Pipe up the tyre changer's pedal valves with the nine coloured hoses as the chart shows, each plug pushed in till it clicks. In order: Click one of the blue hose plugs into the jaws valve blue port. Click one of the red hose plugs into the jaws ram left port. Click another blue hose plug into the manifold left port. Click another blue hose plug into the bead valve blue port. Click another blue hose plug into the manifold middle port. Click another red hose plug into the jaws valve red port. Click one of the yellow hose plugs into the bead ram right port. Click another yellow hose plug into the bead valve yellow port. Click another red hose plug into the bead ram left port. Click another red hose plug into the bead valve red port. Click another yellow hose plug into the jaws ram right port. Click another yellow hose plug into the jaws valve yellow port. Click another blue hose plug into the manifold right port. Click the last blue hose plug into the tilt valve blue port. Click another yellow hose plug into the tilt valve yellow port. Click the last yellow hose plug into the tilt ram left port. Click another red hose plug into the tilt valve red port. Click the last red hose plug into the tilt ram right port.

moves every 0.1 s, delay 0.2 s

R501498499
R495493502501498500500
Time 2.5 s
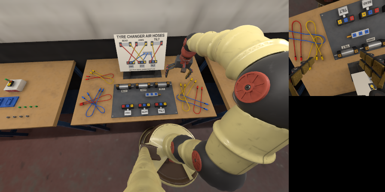C565 R563647357500600499402500518132e556529264

R486484508502494500460
R472481515500489500460
R458486523496483499460
R449494529493480499460
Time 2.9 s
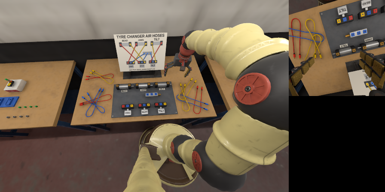C565 R560643359500600501401500513131e555529264

R445497533493480499460
R444497533494481499460
R444496531495481500460
R444495530496482500460
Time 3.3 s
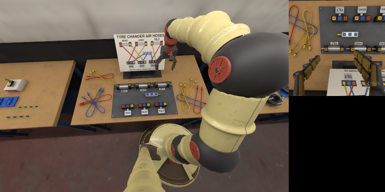C565 R539641371503600492401502486099e550532277

R445495531497483500460
R446496531497484500460
R448498530497484500460
R456501526497486500467
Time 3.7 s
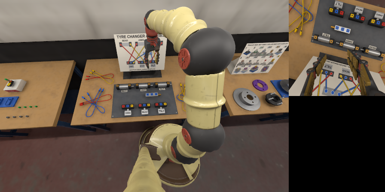C565 R520640382507599488407502465067e540540293

R465505520496488499500
R479505512497492500500
R491503504499496500500
hold
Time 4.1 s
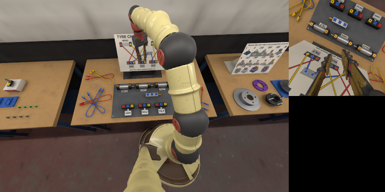C565 R500641394512598483416501445027e530551307

hold
hold
hold
hold
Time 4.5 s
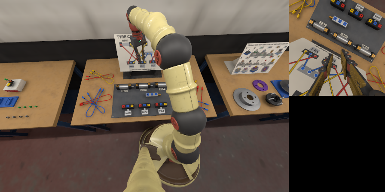C565 R499641394512598483418500443025e528553309

R501498499
R502497498
hold
hold
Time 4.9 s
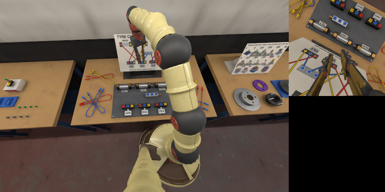C565 R499641394512598483417500444025e528553309

R501498499
hold
hold
B499502500
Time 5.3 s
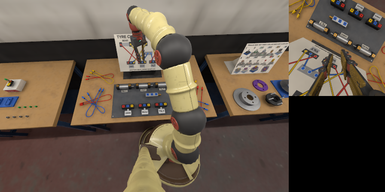C565 R499641395512598483417500444025e528553309

B497505499
B496509498
B494513498
B492517497
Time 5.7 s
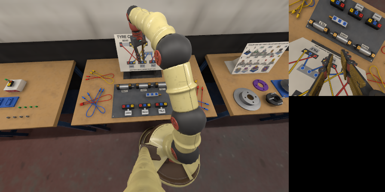C565 R498641394512598483417500444025e528553309

B490520496
B488524496
B487527495
B485531495
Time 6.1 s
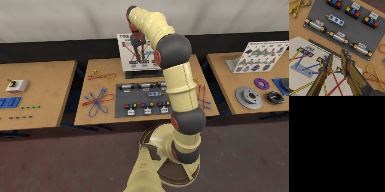C565 R498641394512598483417500444025e529553309

B484533494
B482536494
B481539493
B480542493
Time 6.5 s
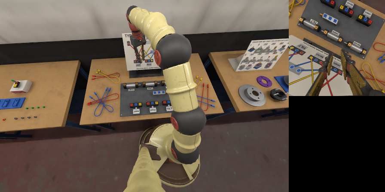C565 R498641395512598483417500444025e529553310

B479545492
B478546492
B477548491
B476550491
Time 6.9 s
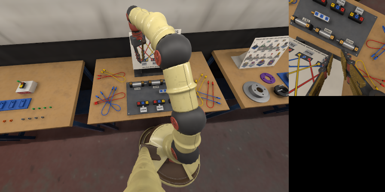C565 R498641395512598483417500444025e530553310

B475551491
B475552491
B475553491
B475554491
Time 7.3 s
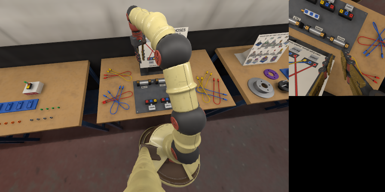C565 R499641395512598483417500444025e530553310

B474554491
B474553490
B474553490
B475553491
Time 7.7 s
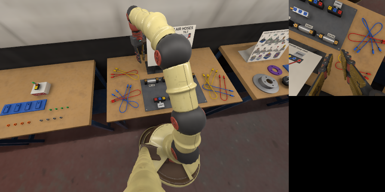C565 R499641395512598483417500444025e531553310

B475552491
B476551491
B476549491
B477548492
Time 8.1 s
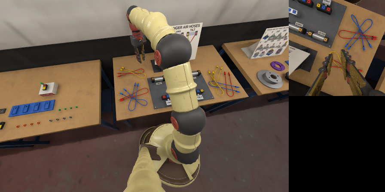C565 R499641395512598483417500444025e531553310

B478546492
B479544492
B480541492
B482539493
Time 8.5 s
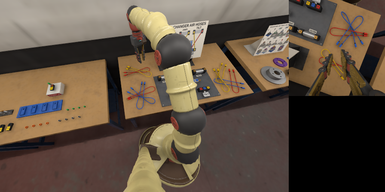C565 R499641395512598483417500444025e531553310

B483536494
B484533494
B485530495
B487527495
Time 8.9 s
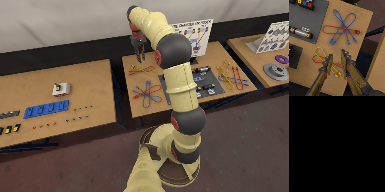C565 R499641395512598483417500444025e530553310

B489523496
B491519497
B492516497
B494512498
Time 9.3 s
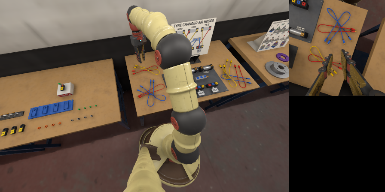C565 R499641395512598483417500444025e530553310

B496509498
hold
hold
hold
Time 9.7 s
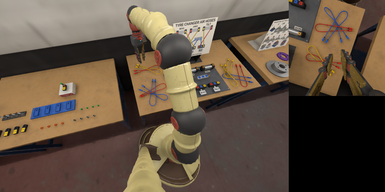C565 R499641395512598483417500444025e529553309

hold
hold
hold
R511499496505505501500
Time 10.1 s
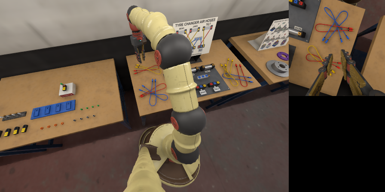C565 R499641395512598483417500444025e528553309

R523502493510510503500
R538514488515515504500
R545525485517519505500
R552522484520523507500
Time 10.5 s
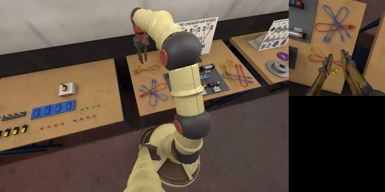C566 R505643393509599491413503451025e532548304

R553512486523524508500
R547521487519522507500
R536541488512518505500
R523559493504513503500
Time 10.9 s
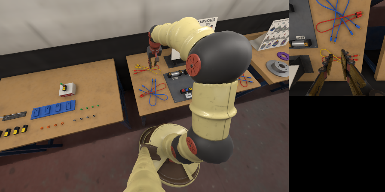C565 R524651388500598518402504482025e543537286

R514563497500508501500
R509558498498505501500
R506548497497504500500
R504536496497502500500
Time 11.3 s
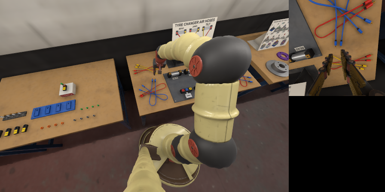C565 R532674386500597523400500498025e546540287

R502527497497501500500
R501516498
hold
hold
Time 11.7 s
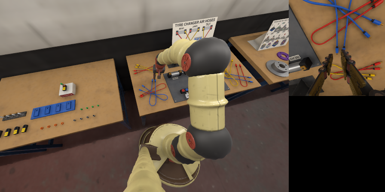C565 R534689385500598518400500501025e546547297

hold
hold
hold
R500497498
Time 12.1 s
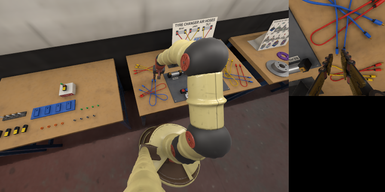C565 R534690385500598518400500501025e546548298

hold
hold
hold
hold
R501512501498501500496
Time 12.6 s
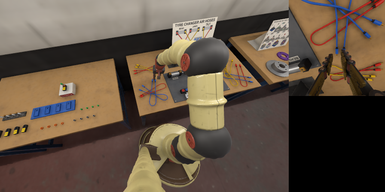C565 R533689385500598518400500501025e545548297

R501525502495502500500
R501534503494503500500
R500532504495503500506
R500526501497502500500
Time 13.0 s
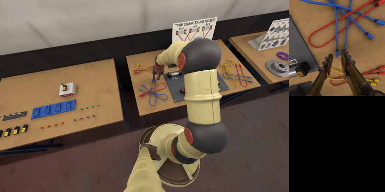C565 R533696386500599514400500503025e545551302

R501519499
R501512498
R501510498
R501505499
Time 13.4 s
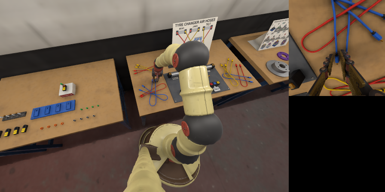C565 R533707386501600510400500505021e544559309

hold
hold
R501499499
hold
hold
